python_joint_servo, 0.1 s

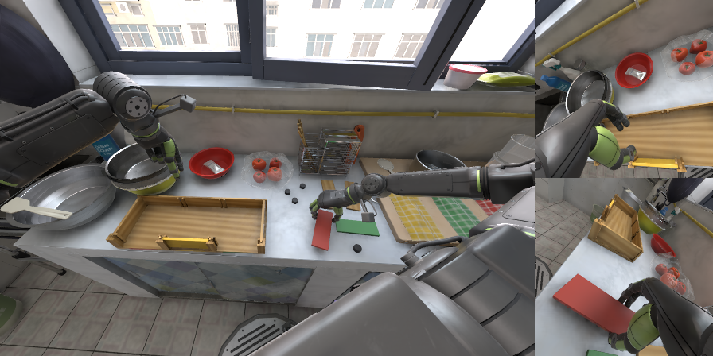R joints -1 96 -38 112 121 -22 -57, 339 -377 41, 1 1 -100, 69 72 1, 51, tips 15 8 124, 24 74 125, 7 74 125, -10 43 56, -22 42 51. L joints 97 19 -83 80 79 -90 58, 538 40 270, -31 1 -95, -95 4 31, 33, tips 15 -23 124, 24 -71 125, 6 -71 125, -10 -40 66, -21 -39 60. Torso joints 420. Base. Head -25 45. Camera 96 -37 612, 64 -30 -71, -42 -91 0
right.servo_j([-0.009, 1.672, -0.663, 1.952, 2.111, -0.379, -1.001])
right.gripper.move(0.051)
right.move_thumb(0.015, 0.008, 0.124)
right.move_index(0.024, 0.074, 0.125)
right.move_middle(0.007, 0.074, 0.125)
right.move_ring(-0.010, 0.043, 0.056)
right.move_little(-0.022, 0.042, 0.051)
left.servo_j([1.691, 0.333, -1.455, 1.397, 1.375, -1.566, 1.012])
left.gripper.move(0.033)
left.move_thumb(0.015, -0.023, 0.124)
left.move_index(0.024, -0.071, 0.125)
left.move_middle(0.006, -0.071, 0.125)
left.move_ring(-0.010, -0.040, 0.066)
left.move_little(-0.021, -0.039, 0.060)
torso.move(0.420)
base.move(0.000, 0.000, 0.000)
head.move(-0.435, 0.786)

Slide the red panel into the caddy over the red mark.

right.servo_j([-0.030, 1.684, -0.625, 1.984, 2.029, -0.364, -0.877])
right.gripper.move(0.036)
right.move_thumb(0.015, 0.020, 0.124)
right.move_index(0.023, 0.068, 0.125)
right.move_middle(0.006, 0.069, 0.124)
left.gripper.move(0.034)
left.move_index(0.024, -0.072, 0.125)
left.move_little(-0.021, -0.039, 0.059)
